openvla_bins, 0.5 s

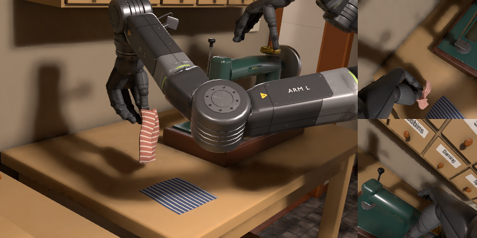R 201 -203 1318, -10 95 29, -78 -26 58, 96, tips 15 -12 123, 21 106 124, 4 106 125, -13 107 122, -28 104 102. L -76 -7 1092, 30 95 -3, 49 -18 -85, 0, tips 15 -44 123, 22 -51 126, 4 -49 126, -12 -47 122, -28 -49 109. Camera 445, 10 -95 -29

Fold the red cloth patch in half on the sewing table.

128 128 128 128 128 128 255 128 128 128 128 128 128 128 128 128 128 128 128 128 128 128 127 126 127 161 123 133 0 128 128 128 128 128 128 128 128 128 128 128 128 128 128 128
